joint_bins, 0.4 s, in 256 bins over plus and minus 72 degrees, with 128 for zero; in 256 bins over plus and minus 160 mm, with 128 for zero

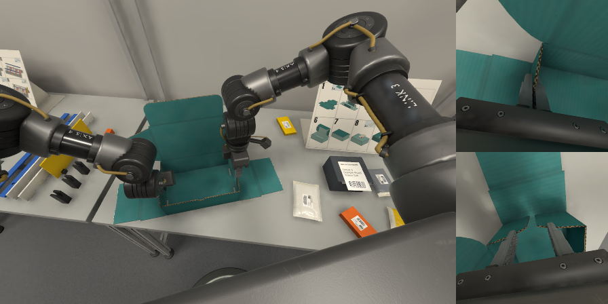R joints 97 17 -116 108 -65 -1 91, 472 -135 94, 1 0 -100, -100 4 -1, 52. L joints 91 11 -127 114 -60 -48 9, 516 123 51, 56 -3 -83, -4 -100 1, 2. Torso joints 812. Head -14 52. Camera 121 -19 651, 60 -15 -79, -24 -97 0

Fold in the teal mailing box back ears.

128 128 128 128 128 128 128 120 128 128 130 128 125 129 129 70 127 128 128
